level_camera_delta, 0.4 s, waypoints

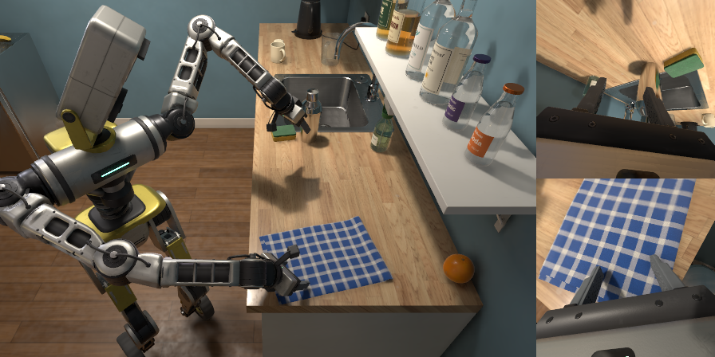R 71 840 529, 51 73 45, 66 0 -75, 75. L 109 678 1007, 45 82 36, -63 0 78, 60. Camera 1775, 0 68 74, 100 0 0

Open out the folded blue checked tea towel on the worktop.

R477483549495524510473 L500500500
